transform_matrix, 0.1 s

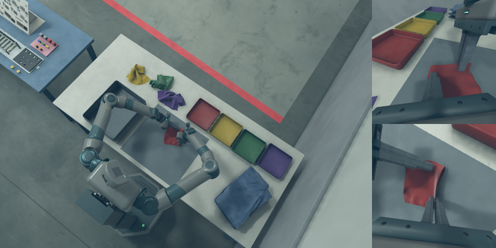R 598 -82 817, -11 25 -96, 41 -87 -27, 7. L 674 -9 819, 24 -71 -67, -90 -42 13, 0. Base. Camera 52 -410 2976, 30 16 -94, 59 -81 5
right matrix: 0.904 0.411 -0.115 0.598 0.427 -0.869 0.249 -0.082 0.003 -0.274 -0.962 0.817; gripper: 0.007
left matrix: 0.371 -0.898 0.235 0.674 -0.567 -0.420 -0.708 -0.009 0.735 0.129 -0.666 0.819; gripper: 0.000
base: 0.000 0.000 0.000

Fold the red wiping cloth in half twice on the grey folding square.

right matrix: 0.904 0.412 -0.117 0.597 0.428 -0.869 0.248 -0.083 0.001 -0.274 -0.962 0.817; gripper: 0.008
left matrix: 0.375 -0.898 0.233 0.673 -0.572 -0.421 -0.704 -0.008 0.729 0.130 -0.671 0.815
